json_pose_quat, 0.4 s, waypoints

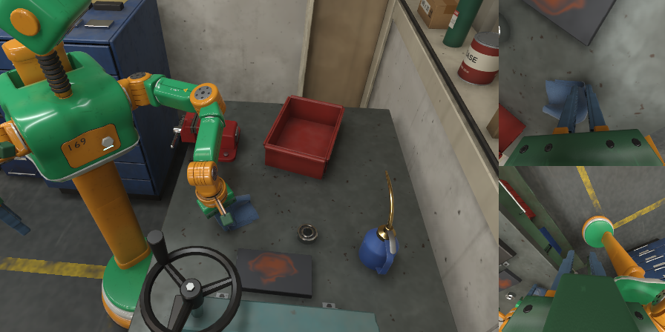R 261 -209 186, -2 14 -99, -98 -17 0, 30. L 436 186 18, 3 22 -97, -14 -96 -22, 15. Camera 876 -102 771, -54 44 -72, 64 77 0
{"right": {"position": [0.261, -0.209, 0.186], "rotation": [0.046, -0.764, 0.641, 0.053], "gripper": 0.030}, "left": {"position": [0.436, 0.186, 0.018], "rotation": [0.113, -0.991, 0.071, -0.006], "gripper": 0.015}}

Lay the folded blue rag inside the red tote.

{"right": {"rotation": [0.045, -0.764, 0.641, 0.054]}, "left": {"position": [0.436, 0.180, 0.018], "rotation": [0.155, -0.985, 0.071, -0.009], "gripper": 0.009}}
